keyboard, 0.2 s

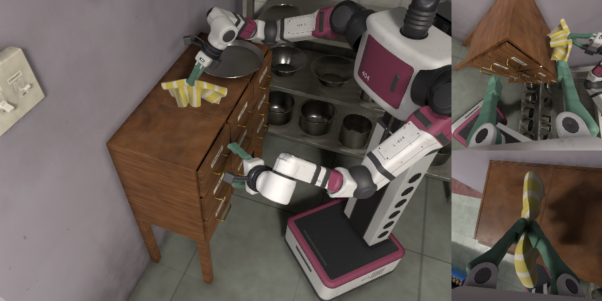R -136 773 1026, -55 83 -9, 35 33 87, 2. L 4 810 678, -47 47 74, -8 -86 50, 100. Camera 1818, -2 74 67, 100 3 0

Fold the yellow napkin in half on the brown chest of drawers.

R> a7 f8 s19 e1 x2
